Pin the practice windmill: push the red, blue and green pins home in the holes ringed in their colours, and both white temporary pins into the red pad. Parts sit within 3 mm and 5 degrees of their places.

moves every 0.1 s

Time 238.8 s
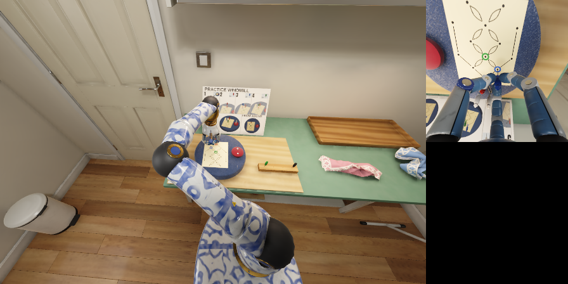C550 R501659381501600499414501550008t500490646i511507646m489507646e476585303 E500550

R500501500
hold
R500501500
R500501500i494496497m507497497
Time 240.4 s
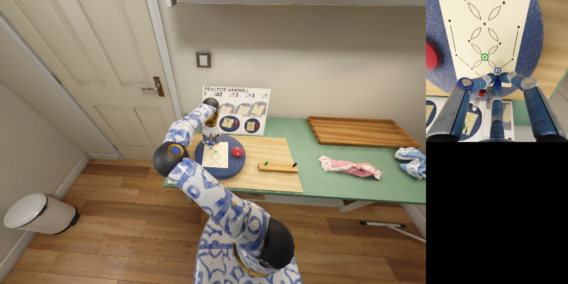C550 R501662381501600499414501550008t500490646i511507646m489507646e475586304 E500550

R500502500
R500502500
hold
R500502499
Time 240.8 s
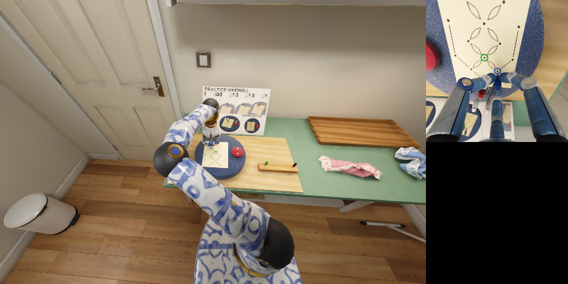C550 R501662381501600499414501550008t500490646i511507646m489507646e475587304 E500550

hold
R500502500
hold
R500502500
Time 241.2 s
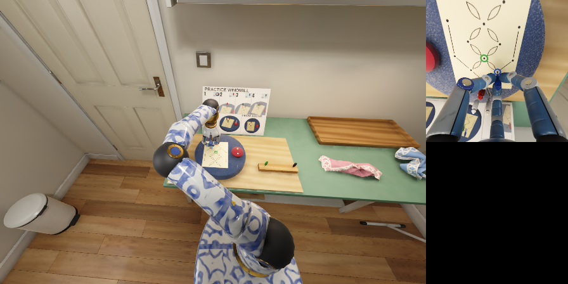C550 R501663381501600499414501550008t500490646i511507646m489507646e475587304 E500550

R500502500
R500502500
R500502500
R500502500
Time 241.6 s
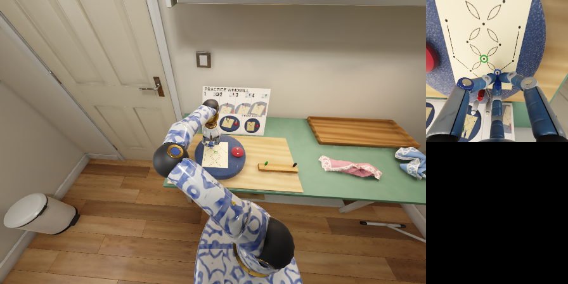C550 R501664381501600499414501550008t500490646i511507646m489507646e475587304 E500550

hold
R500501500
R500501500
R500502500
hold
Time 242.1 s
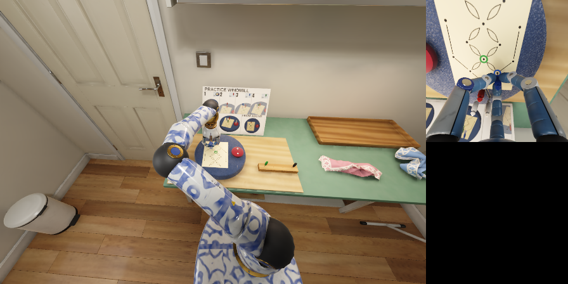C550 R501664381501600499414501550008t500490646i511507646m489507646e475588304 E500550

hold
hold
hold
hold
hold
hold
hold
hold
hold
R500500500
R500499500
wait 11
R500499500
hold
R501498500
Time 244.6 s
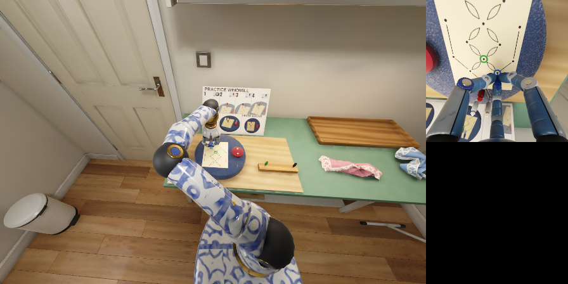C550 R501664381501600499414501550008t500490646i511507646m489507646e475587304 E500550

hold
R500499500
hold
hold
